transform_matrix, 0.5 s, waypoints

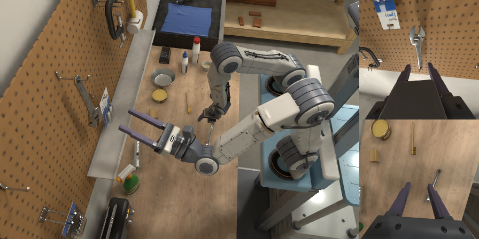R 581 -141 137, 23 -27 -93, -97 -15 -20, 46. L 810 269 709, 93 -22 29, 23 97 0, 46. Camera 633 657 1341, 5 -54 -84, -99 -13 2
right matrix: 0.088 -0.968 0.234 0.581 -0.950 -0.152 -0.272 -0.141 0.299 -0.199 -0.933 0.137; gripper: 0.046
left matrix: 0.283 0.228 0.932 0.810 -0.063 0.974 -0.219 0.269 -0.957 0.003 0.290 0.709; gripper: 0.046

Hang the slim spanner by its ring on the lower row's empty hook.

right matrix: -0.118 -0.993 -0.016 0.534 -0.984 0.119 -0.133 -0.147 0.134 0.000 -0.991 0.009
left matrix: 0.283 0.228 0.932 0.810 -0.063 0.974 -0.219 0.269 -0.957 0.003 0.290 0.710
